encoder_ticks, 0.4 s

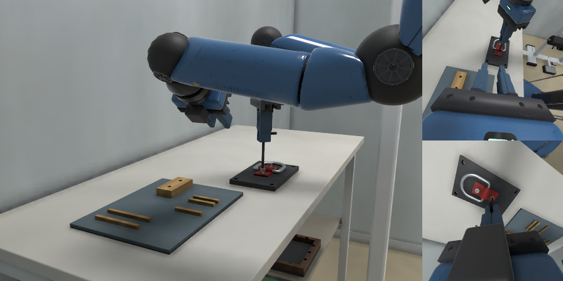R joints -8 16 90 0 -105 153, 528 -156 953, 1 0 -100, -57 82 -1, 5. L joints -1 21 77 55 -94 97, 566 27 1021, 0 -82 -57, -100 0 0, 24. Torso joints 801. Camera 240 760 1159, 42 -88 -22, -91 -43 0
1961,2227,3072,2046,850,3789,5,2040,2291,2923,2677,974,3155,24,801

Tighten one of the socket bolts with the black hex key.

1962,2232,3067,2049,845,3874,0,2041,2290,2924,2677,974,3155,24,801
